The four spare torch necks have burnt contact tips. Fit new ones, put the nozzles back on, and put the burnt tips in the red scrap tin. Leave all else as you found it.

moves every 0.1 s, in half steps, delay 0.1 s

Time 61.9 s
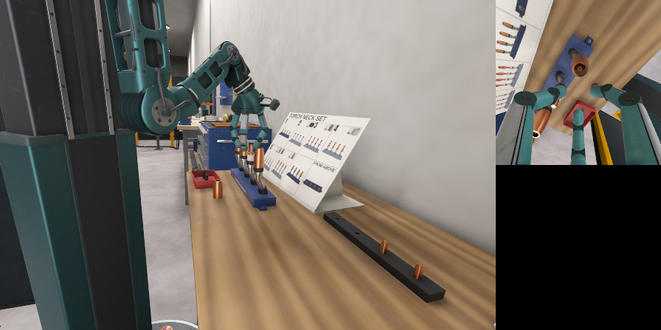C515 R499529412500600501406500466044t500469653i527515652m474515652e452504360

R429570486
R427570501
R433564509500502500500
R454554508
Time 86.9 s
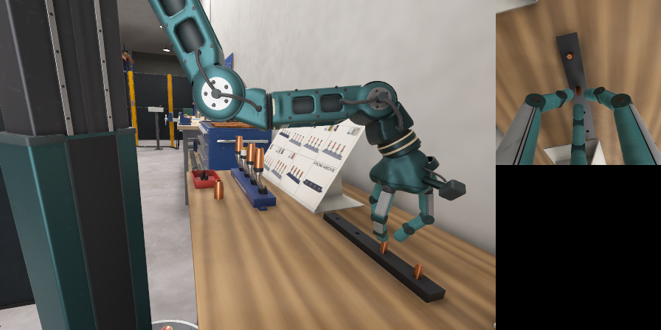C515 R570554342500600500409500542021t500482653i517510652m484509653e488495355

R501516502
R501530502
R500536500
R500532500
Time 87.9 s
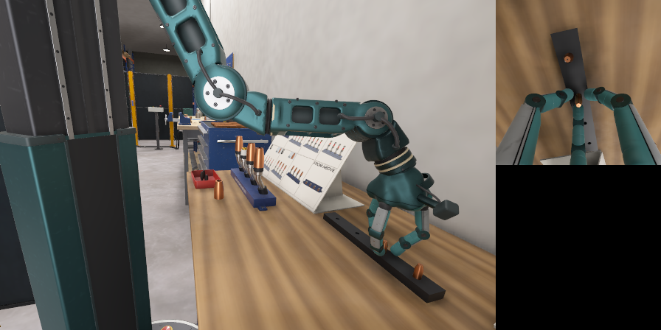C515 R570562343500600500409500542021t500482653i517510652m484509653e488495355

Rt500505500i496498500
Rt500505500i495497500m505497500
Rt500505500i495497500m505497500
Rt500501500i495497500m501499500
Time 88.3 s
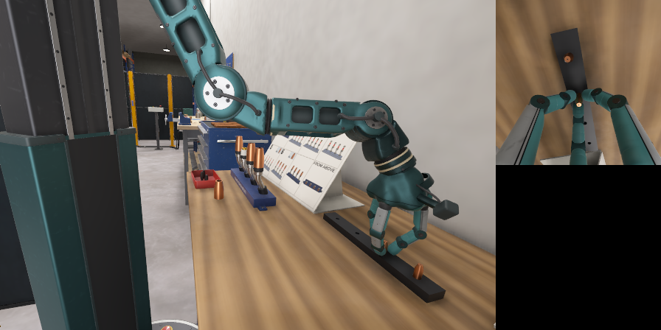C515 R570562343500600500409500542010t500487653i513507653m489507653e488495355

Rt500505497i494496496m507496496
Rt500510494i488493492m513492491
hold
hold
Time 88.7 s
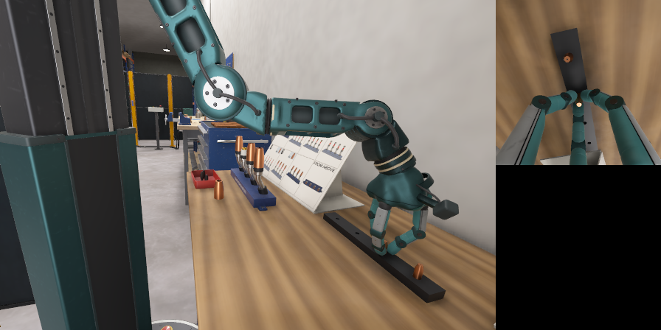C515 R570561343500600500409500542007t500489653i511506653m490506653e488495355

R500494500
R500484500
R496472505
R490462515500496500500
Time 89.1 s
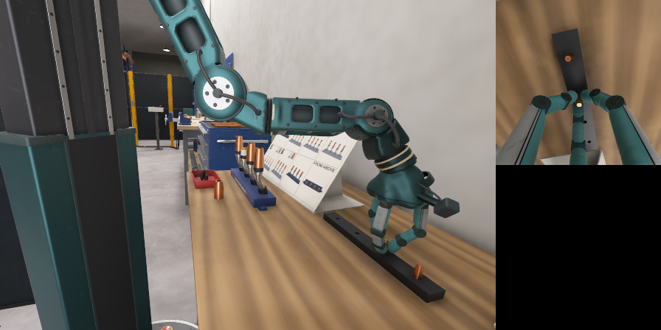C515 R570560343500600500409500542007t500489652i511506653m490506653e488495355

R476458537500490500500
R460458563500484500500
R448460581500482500500t500510495i487492492m513492492
R442464592500480500500t500511494i485492491m515491491
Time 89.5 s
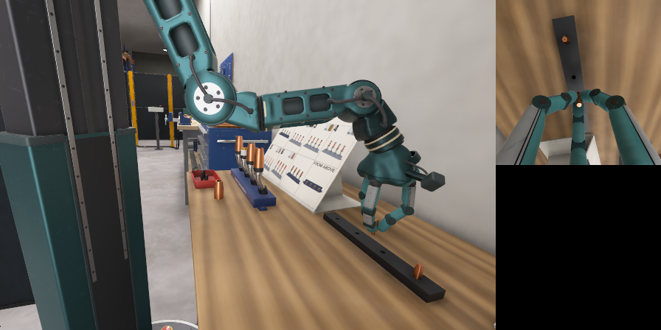C515 R565552350501600500407501536007t500489652i511506653m490506653e482497357

R442470594501478502500t500513493i484491489m516490489
R441474593501476502500
R442474592501476502500i484491490
R441474593501476502500
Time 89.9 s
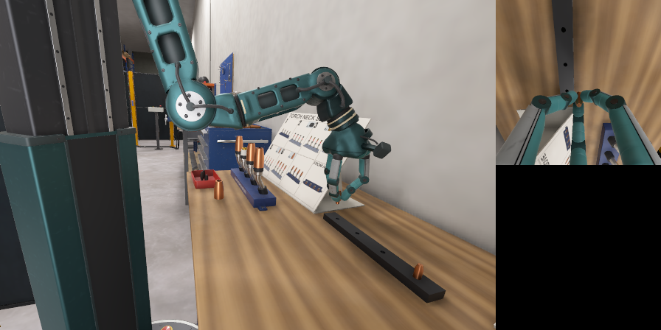C515 R553545370501600500402501521006t500489652i511506652m491505652e472501362

R442474594501476502500
R440476595501476502500
R440474595501476502500
R438474592501476502500
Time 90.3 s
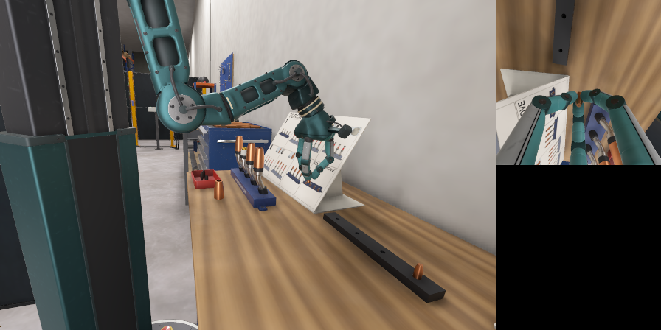C515 R541539389501600500400501504006t500489652i511506652m491505652e465502364

R438474592501476502500
R438474592501476502500
R438470592501478502500
R435470591501480502500
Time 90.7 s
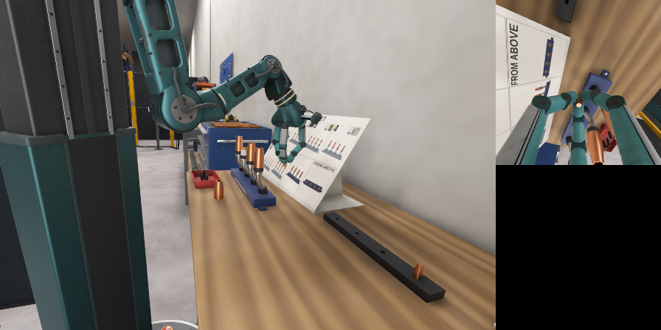C515 R528534408501600500401501486006t500489652i511506652m491505652e463502368

R434470590501482502500
R433468588501482502500
R433468583501484502500
R431468580501488502500
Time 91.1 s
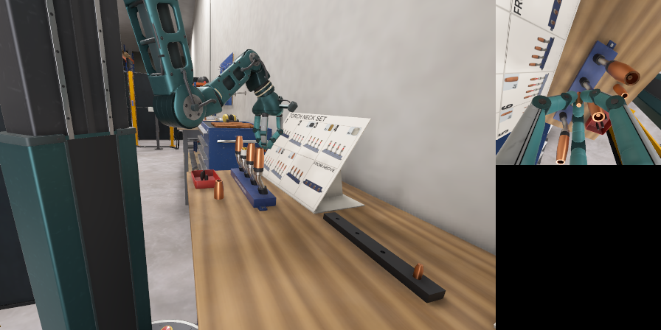C515 R514527427501600500404500473006t500489652i511506652m491505652e463501375

R437476570500490500500
R449490551500494500500t500508496i489493494m511493494
R464508530501496502500
R482522513
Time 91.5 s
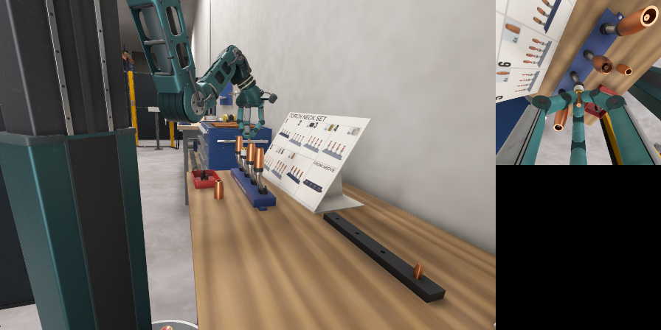C515 R502523441501600499406501466006t500489652i511506652m491505652e462499384

R495526503m511493493
hold
hold
hold
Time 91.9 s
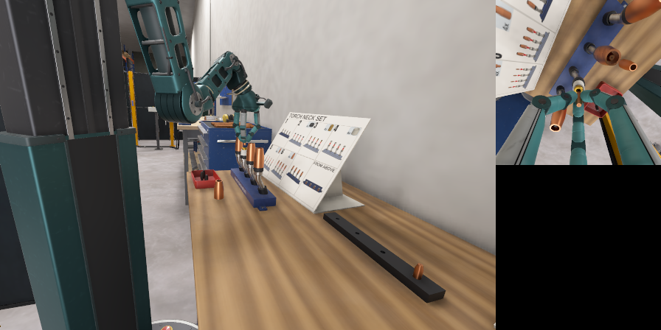C515 R499527444500600500406500465007t500489652i511506652m490506653e460499383

hold
R499502498
R500506500
R500510500
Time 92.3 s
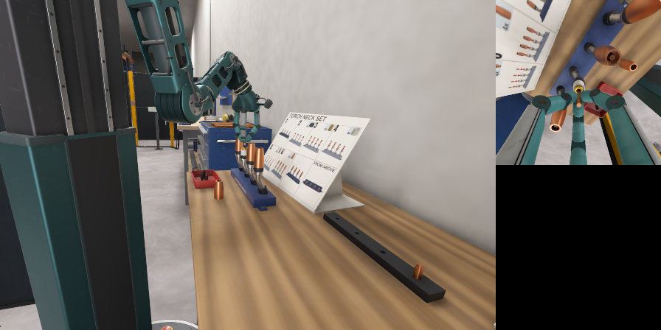C515 R499527444500600500406500465007t500489652i511506652m490506652e460499383

R500512500
R500512500
R500512500
R500512500
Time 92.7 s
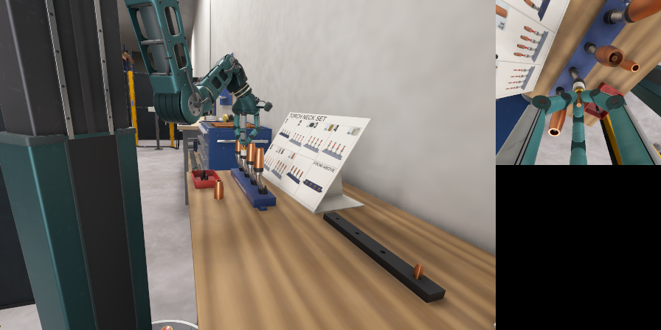C515 R499529444500600500406500465007t500489652i511506652m490506652e460499382

R500510500
R500506500
hold
hold
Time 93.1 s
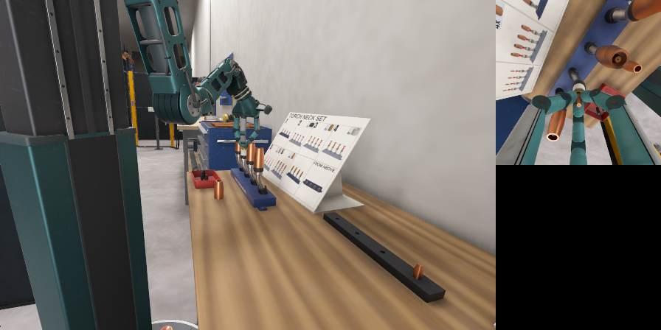C515 R499531444500600500406500465007t500489652i511506652m490506652e460500381

Rt500504498i494496497m506496497
R500500500500502500500t500501500i499500500m501500500
R500500500500504500500t500499500i501500500m499500500
R500496500500504500500t500498500i501501500m499501500
R500478500t500498499i502501499m498501499
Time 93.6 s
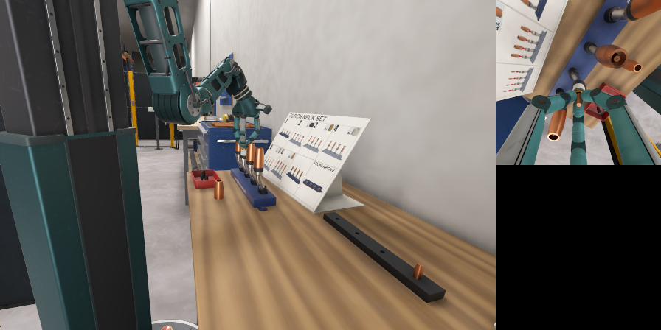C515 R499531444500600500406500467010t500487653i512507653m489506653e460500381

R499456498t500497499i502501499m498501499
R491448489t500492500i507504500m492504500
R481454476t500487500i511507500m488507500
R463476457t500485500i513507500m486508500
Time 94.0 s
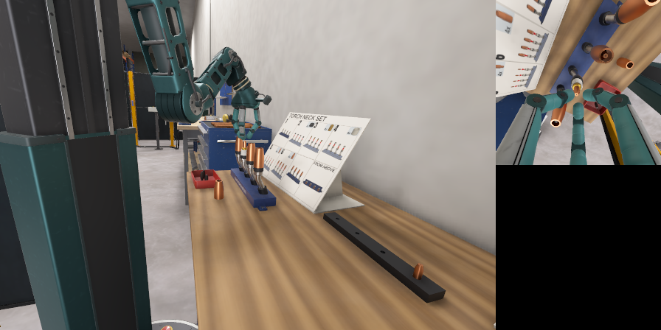C515 R498522442500600501406500467020t500482652i516509652m485509652e460499383

R446504439i509505500
R439532427498498501500
R442554425
R449570425500498500500
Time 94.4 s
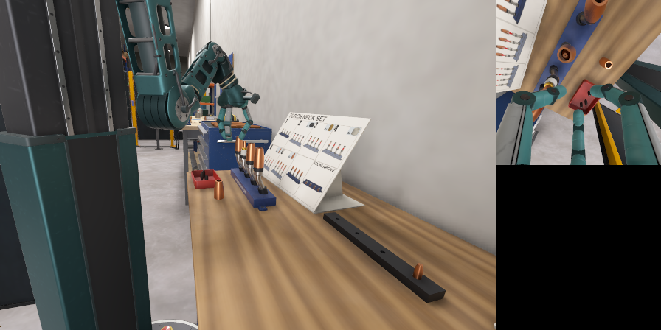C515 R487525430500600500406500466045t500469652i527515652m473516652e455502373

R460578428
R478584432
R492584440
R500570456
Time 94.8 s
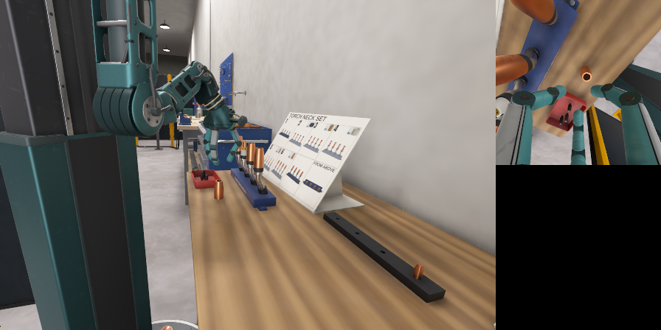C515 R480542415501600500406501466046t500469652i527516652m473516652e448503350

R504550475
R504526491500498500500
R502508499
hold
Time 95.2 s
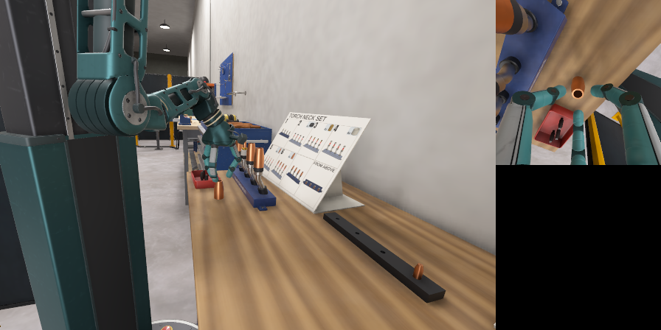C515 R480550410500600500406500465046t500469652i527516652m473516652e446502341

hold
hold
R502516499
R502532499
R502546499
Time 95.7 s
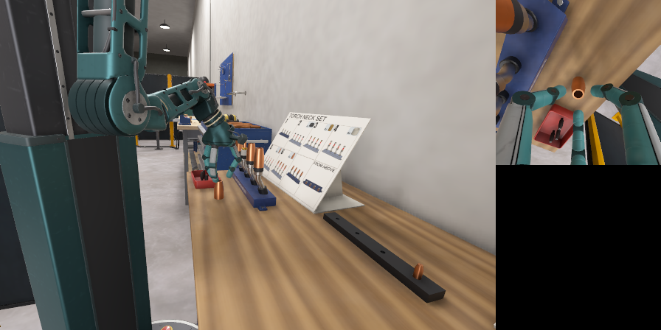C515 R480551410500600500406500465046t500469652i527516652m473516652e445502341

R500550500
R500544500
R500534500
R500520500
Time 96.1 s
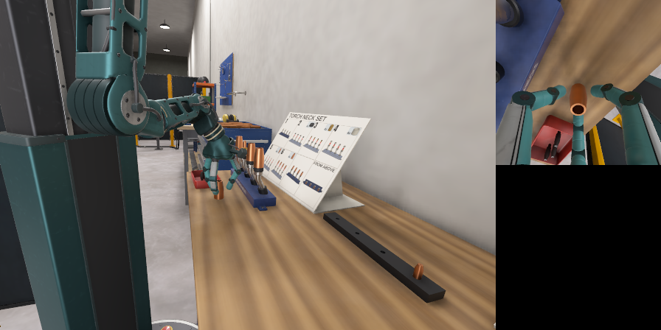C515 R480560410500600500406500465046t500469652i527516652m473516652e445502340

hold
hold
hold
Rt500504500i496498500m504498500
hold
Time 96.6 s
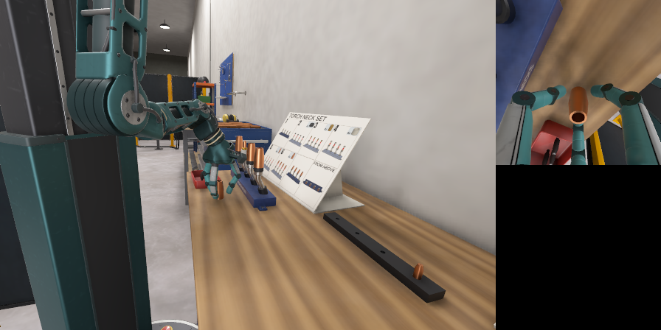C515 R480564410500600500406500465046t500469652i527516652m473516652e445502340

Ri496498500
Rt500504500i496498500m504498500
Ri496498500m504498500
Rt500504500i496498500m504498500
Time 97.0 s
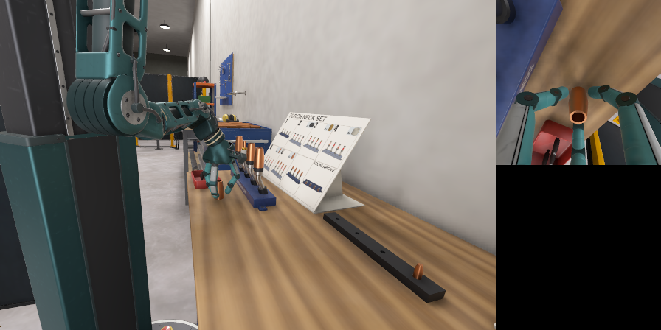C515 R480564410500600500406500465037t500473652i523513652m477514652e445502340

Rt500504500i496498500m504498500
Rt500504500i496498500m504498500
Rt500504500i496498500m504498500
Rt500504498i493496497m507496497
Rt500515493i479488488m521488488
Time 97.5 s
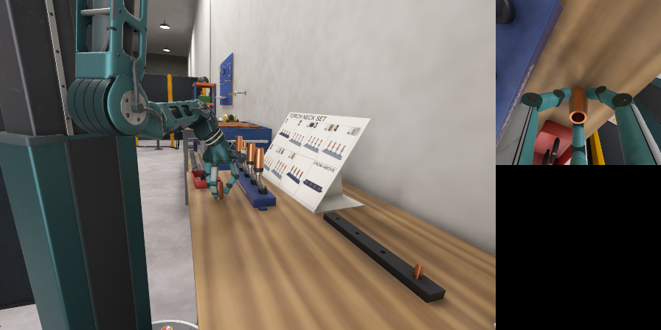C515 R480564410500600500406500465027t500478652i519511653m481511653e445502340

Rt500526485i468481476m532481476
R500488500t500528484i465480473m534480473
R499468503t500527484
R500446516m533481474
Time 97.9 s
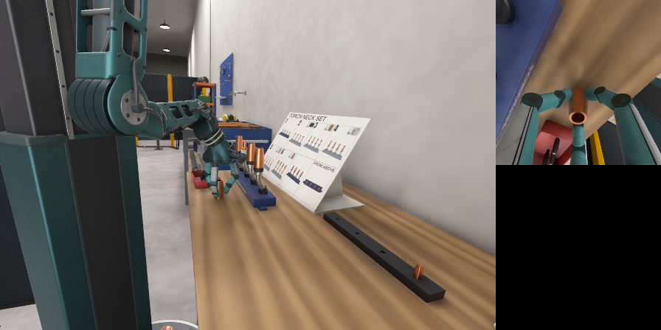C515 R480564410500600500406500465023t500480651i517510652m483510651e445502340

R501426537i467481474
R505416555
R508414565
R514416568
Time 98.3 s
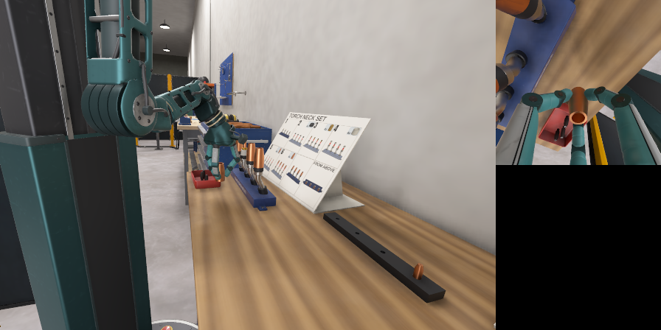C515 R480551415501600501406501465023t500480651i517510652m483510651e448503347

R521416567
R527416563
R536416558
R543422554
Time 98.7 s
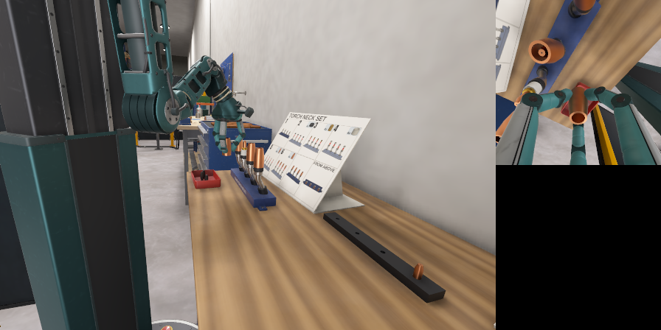C515 R485531430500600500406500465023t500480651i517510651m483510651e453503367

R550430550
R549452543
R542480531
R529508518
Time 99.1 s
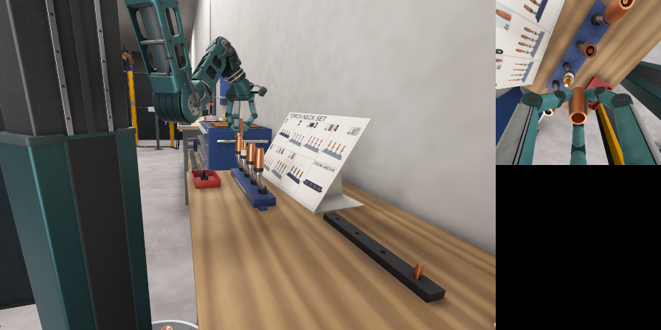C515 R495517441500600500406500465023t500480651i517510651m483510651e460499385

R516526507
R505526501
R500514500
hold
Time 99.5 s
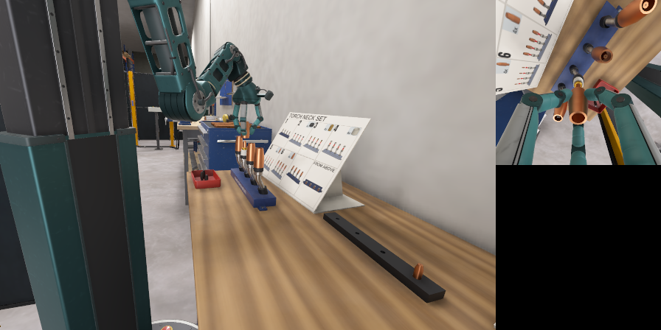C515 R499520443500600500406500465023t500480651i517510651m483510651e461498385

hold
hold
R500510500
R499520498
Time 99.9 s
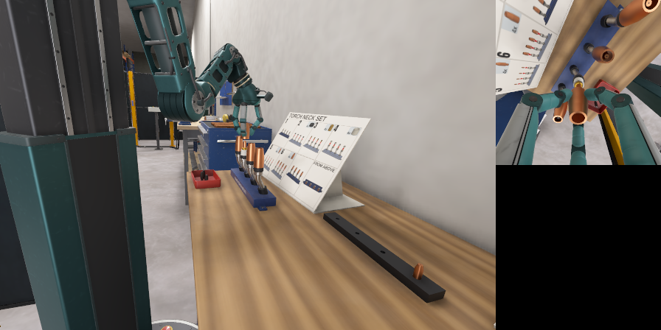C515 R499521444500600500406500465023t500480651i517510651m483510651e461498385

R499532498
R500536500
R500538500
R500536500
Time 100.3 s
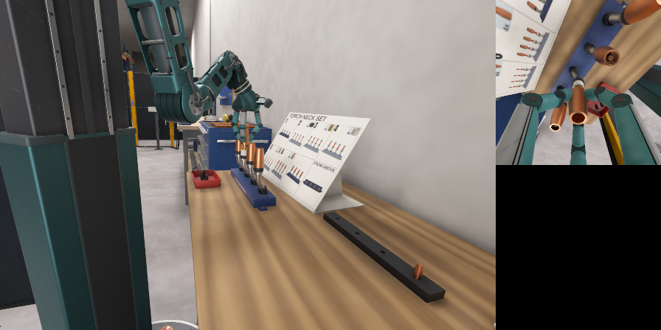C515 R499527443500600500406500465023t500480651i517510651m483510651e460499383

R500532500
R500528500
R499526498
R499524498
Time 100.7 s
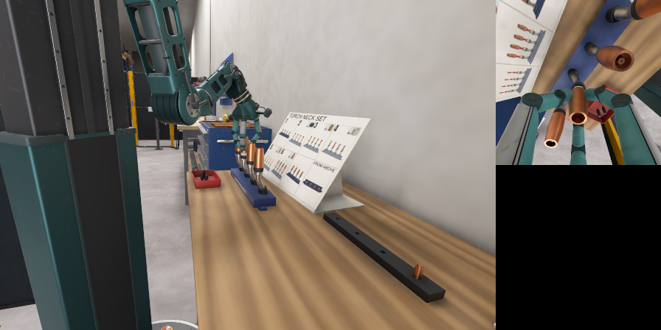C515 R499534444500600500406500465023t500480651i517510651m483510651e459500380

R500526500
R500528500
hold
R499516498
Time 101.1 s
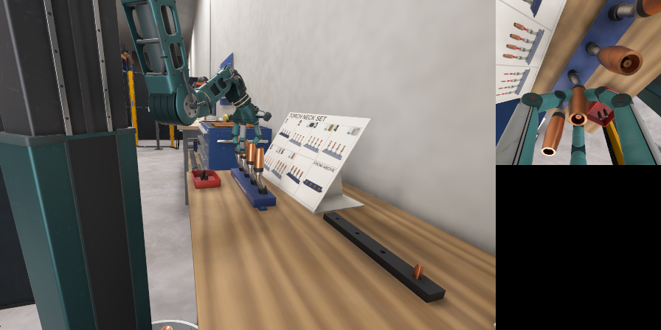C515 R499536444501600501406501465023t500480651i517510651m483510651e459500379

R500506500
R500496500
R500494500
hold
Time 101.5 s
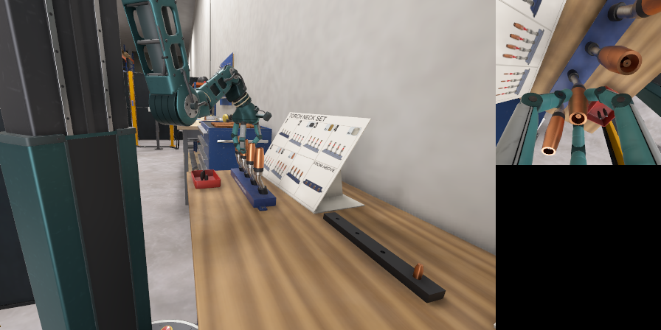C515 R499536444501600501406501465023t500480651i517510651m483510651e459500379

hold
R499496498500502500500t500514494i481489490m518489490
R500498500t500501500i499500500m501500500
R500500500500504500500t500499500i501500500m499500500
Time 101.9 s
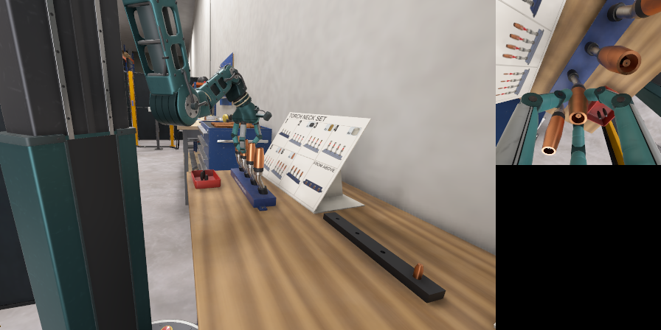C515 R499536443500600500406500465023t500480651i517510651m483510651e459500379

Rt500499499i501501499
R499502498500504500500t500498499i501500499m499500499
R500498500t500498499i501501499m499501499
R500482500t500493500i506504500m494503500
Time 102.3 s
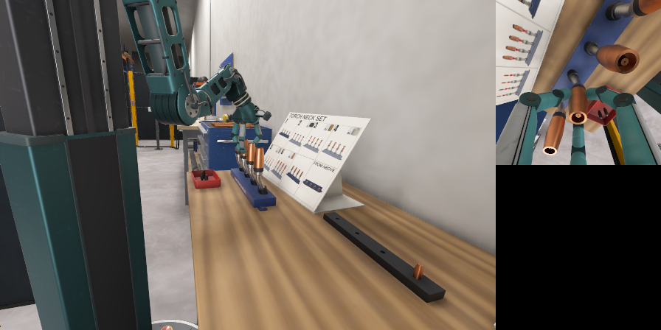C515 R499536443500600500405500468028t500477651i519511651m481511652e459500380

R500460500t500493501i506504501m493504501
R500442500t500495501m495503501
R498430504t500498501
R490432518
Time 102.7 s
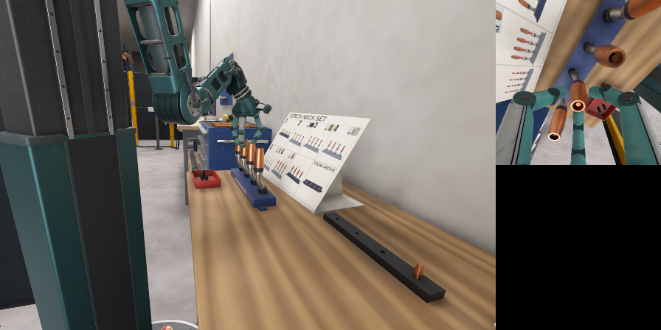C515 R499529443500600500405501468042t500470652i525514652m475514652e460499382

R480442537
R475458556498498501500
R475472568
R482496564
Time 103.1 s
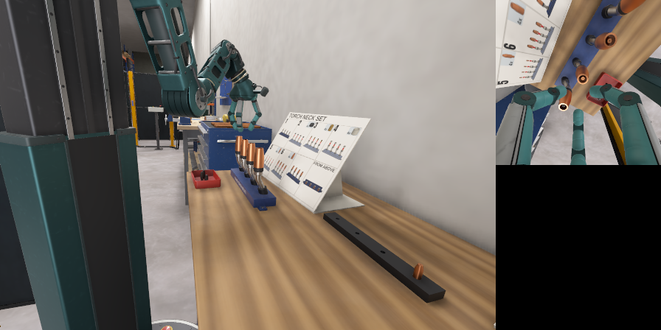C515 R495516451500600500405500468043t500470652i525515652m475515652e462495392

R490520550500498500500
R498552532
R499572519503498501500
R500574507
